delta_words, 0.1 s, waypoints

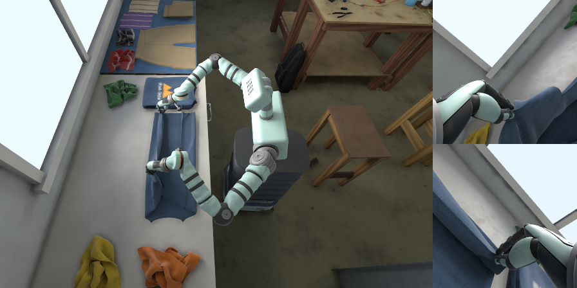R -284 1084 907, -25 97 -2, -97 -25 -6, 0, tips 13 29 105, 18 41 105, 3 41 106. L -243 955 433, -27 96 -1, 96 27 1, 0, tips 13 -31 105, 18 -41 105, 4 -39 106. Base. Camera 1932, 5 85 53, 100 -6 0

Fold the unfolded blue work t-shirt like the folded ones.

R right 2 down 2 tipleft 2t505539478i497476486m501486491 L right 40 down 10 ccw 2 tipleft 3t506461477i497524486m501513491 B499500500
